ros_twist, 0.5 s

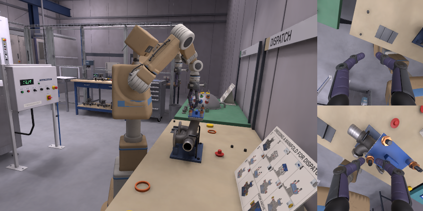R 357 -143 279, 0 0 -100, 19 -98 0, 25, tips 0 -21 146, 0 20 146. L 375 321 352, 0 0 -100, 0 -100 0, 26, tips 0 22 146, 0 -21 147. Base. Camera -31 -1230 523, 16 96 -22, 99 -15 4

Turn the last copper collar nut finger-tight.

right_twist: {linear: {x: -0.001, y: -0.001, z: 0.000}, angular: {x: 0.01, y: 0.01, z: 1.12}}
right_gripper: {position: 0.015}
right_thumb: {thumb_x: 0.000, thumb_y: 0.012, thumb_z: 0.000}
right_index: {index_x: 0.000, index_y: -0.009, index_z: 0.000}
left_twist: {linear: {x: 0.000, y: 0.000, z: 0.000}, angular: {x: 0.00, y: 0.00, z: 0.00}}
left_gripper: {position: 0.026}
left_thumb: {thumb_x: 0.000, thumb_y: 0.000, thumb_z: 0.000}
left_index: {index_x: 0.000, index_y: 0.000, index_z: 0.000}
cmd_vel: {linear: {x: 0.000, y: 0.000}, angular: {z: 0.000}}
